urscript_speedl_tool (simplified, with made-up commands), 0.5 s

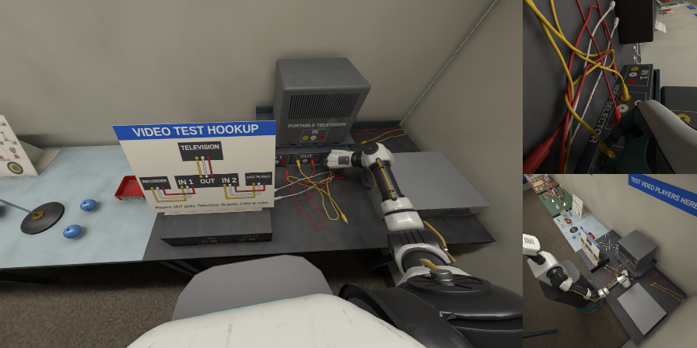R 308 614 528, -4 73 68, -100 0 -5, 0, tips 15 36 124, 17 58 125, 7 45 62, -10 43 56, -22 42 51. Base. Head -9 52. Camera 661, 0 80 60, 100 0 0

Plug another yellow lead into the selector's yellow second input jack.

speedl(in_tool([-0.002, -0.001, 0.002, 0.00, 0.00, 0.00]), a=5)
rq_move(255)
set_thumb([0.000, 0.000, 0.000])
set_index([0.000, 0.000, 0.000])
set_middle([0.000, 0.000, 0.000])
set_ring([0.000, 0.000, 0.000])
set_little([0.000, 0.000, 0.000])
set_base([0.000, 0.000, 0.000])
set_head([0.00, 0.00])
